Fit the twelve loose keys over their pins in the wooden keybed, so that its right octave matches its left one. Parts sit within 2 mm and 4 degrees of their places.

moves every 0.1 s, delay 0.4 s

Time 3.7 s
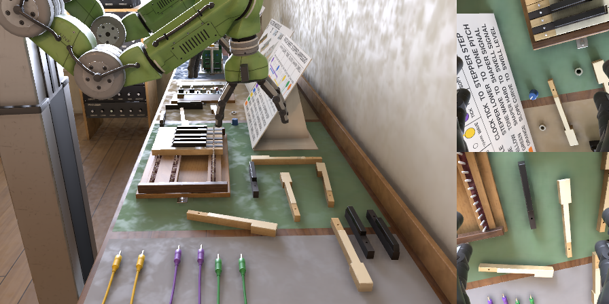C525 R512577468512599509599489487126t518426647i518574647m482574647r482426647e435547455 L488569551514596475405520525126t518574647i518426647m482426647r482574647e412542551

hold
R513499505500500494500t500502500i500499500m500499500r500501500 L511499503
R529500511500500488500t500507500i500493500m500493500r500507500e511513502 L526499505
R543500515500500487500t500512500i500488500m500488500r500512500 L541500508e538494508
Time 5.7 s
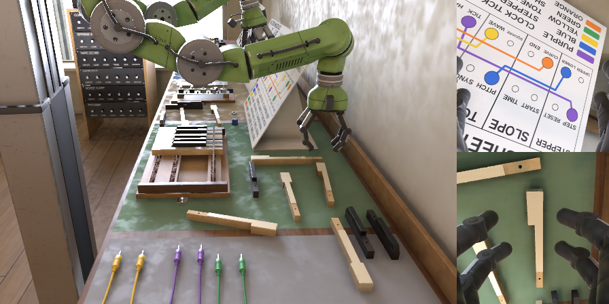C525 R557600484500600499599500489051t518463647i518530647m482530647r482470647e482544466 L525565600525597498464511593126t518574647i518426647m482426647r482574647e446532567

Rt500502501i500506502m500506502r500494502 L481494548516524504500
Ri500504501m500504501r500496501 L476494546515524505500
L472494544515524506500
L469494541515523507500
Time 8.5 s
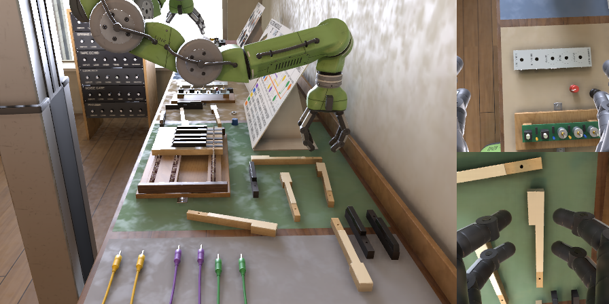C525 R557600484500600499599500489038t518473647i518527647m482527647r482473647e482544466 L453555671502585552600500496126t518574647i518426647m482426647r482574647e426529572

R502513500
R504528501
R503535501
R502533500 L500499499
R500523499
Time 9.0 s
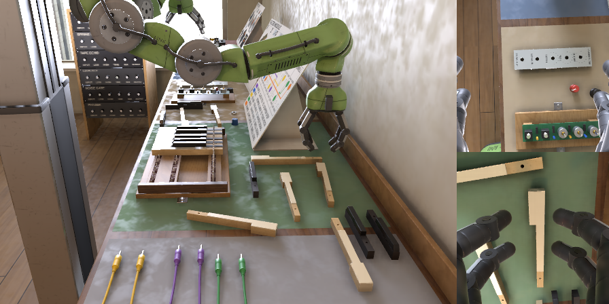C525 R557601484500600499599500489038t518473647i518527647m482527647r482473647e482544466 L453555671502585552600500496126t518574647i518426647m482426647r482574647e426529572

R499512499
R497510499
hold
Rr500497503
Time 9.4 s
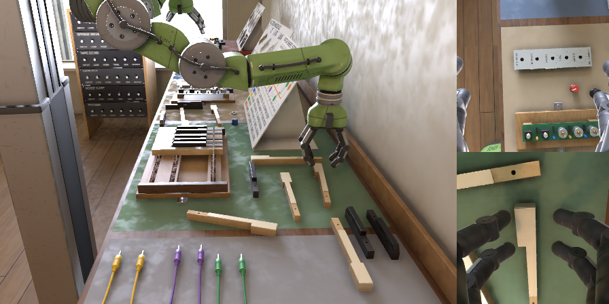C525 R559614484499600499599501489038t518473647i518527647m482527647r482474646e484545466 L453555671502585552600500496126t518574647i518426647m482426647r482574647e426529572

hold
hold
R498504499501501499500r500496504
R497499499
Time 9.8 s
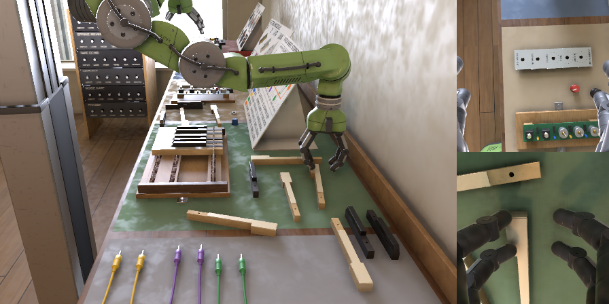C525 R559614485499600499599500489038t518473647i518527647m482527647r482475644e484545467 L452555671502585552600500496126t518574647i518426647m482426647r482574647e426529572

R497491499501500498500r500495504
R498484499
R499485499r500499500
Rr500502498
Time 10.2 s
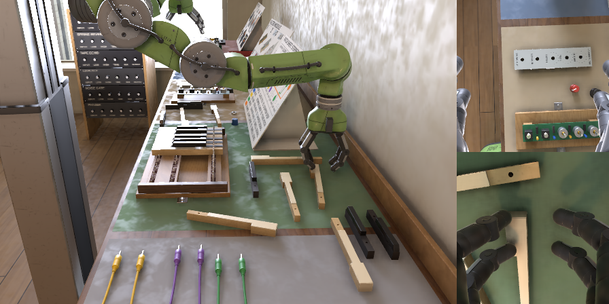C525 R559614484499600499599501488038t518473647i518527647m482527647r482475646e484546466 L453555671502585552600500496126t518574647i518426647m482426647r482574647e426529572

R498498499
hold
R499500499
R495502498500501500500
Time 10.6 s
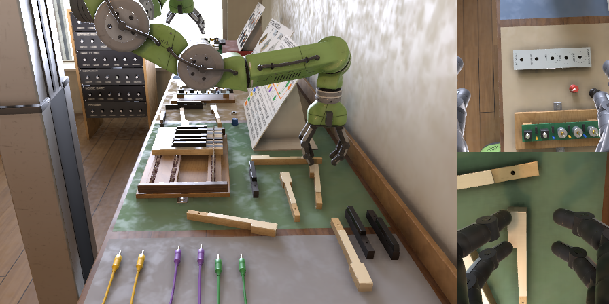C525 R558609485501600499599499488038t518473647i518527647m482527647r482471649e482546466 L453555671502585552600500496126t518574647i518426647m482426647r482574647e426529572

R491504496500503501500
R488506495500503501500
R489506494500503500500
R492510496500502500500
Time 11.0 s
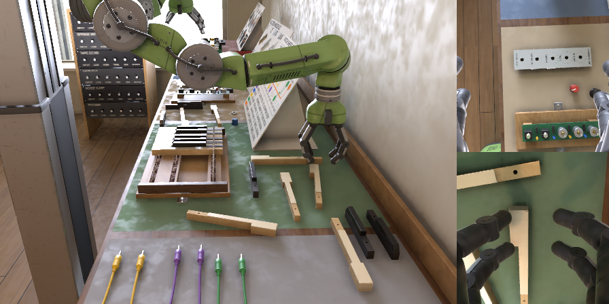C525 R558609484501600499599499488038t518473647i518527647m482527647r482473647e481546466 L453555671502585552600500496126t518574647i518426647m482426647r482574647e426529572

R497513498
R499513499
R500508499
R500503499
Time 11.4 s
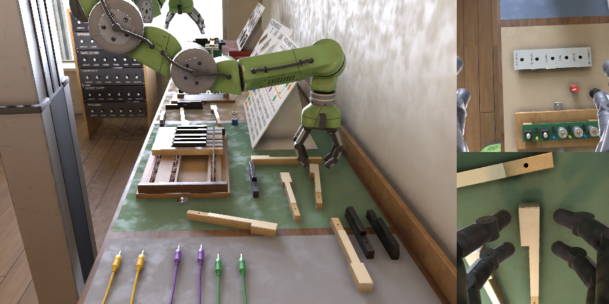C525 R554612483500600499599500484038t518473647i518527647m482527647r482473647e478549465 L453555671502585552600500496126t518574647i518426647m482426647r482574647e426529572

R499501499
hold
hold
Rt500503500i500497500m500497500r500503500
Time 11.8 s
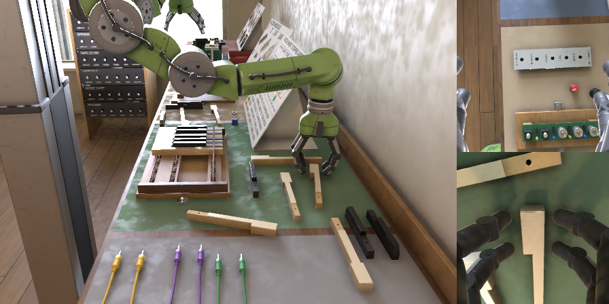C525 R554616483500600499599500484038t518473647i518527647m482527647r482473647e478550465 L453555671502585552600500496126t518574647i518426647m482426647r482574647e426529572

Rt500505500i500495500m500495500r500506500
Rt500505500i500494500m500494500
Rt500505500i500495500m500495500r500506500
Rt500505500i500495500m500495500r500506500
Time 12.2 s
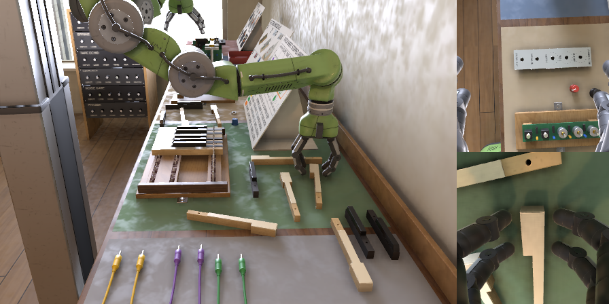C525 R554617483500600499599500484037t518474647i518526647m482526647r482473647e478550465 L453555671502585552600500496126t518574647i518426647m482426647r482574647e426529572

Rt500505500i500495500m500495500r500506500
Rt500505500i500494500m500494500r500506500
Rt500501500i500497500m500497500r500501500
Rt500512495i500483493m500483493r500518493
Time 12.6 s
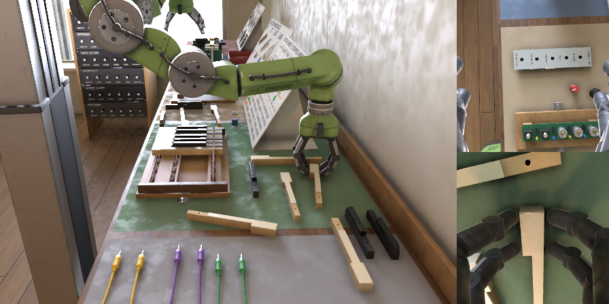C525 R554617483500600499599500484024t518480647i518520647m482520647r482480647e478550465 L453555671502585552600500496126t518574647i518426647m482426647r482574647e426529572

Rt500523488i500467482m500467482r500534481
R499499499t500532481i500457471m500457471r500544470
R499493499t500530482i500458472m500458472r500543471
R499487499t500529483r500542472
R499478499r500541473
R499473500
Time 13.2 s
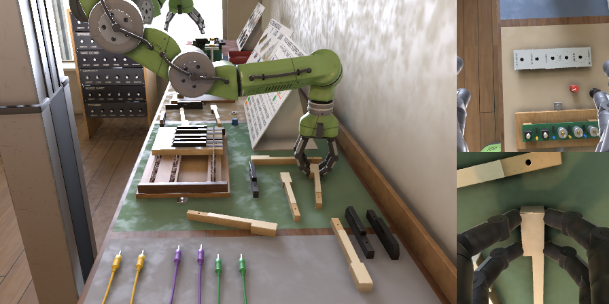C525 R554617483500600499599500484016t518484646i518516646m482516646r482484646e478550465 L453555671502585552600500496126t518574647i518426647m482426647r482574647e426529572

R499480499
R499491499
R499499499
hold
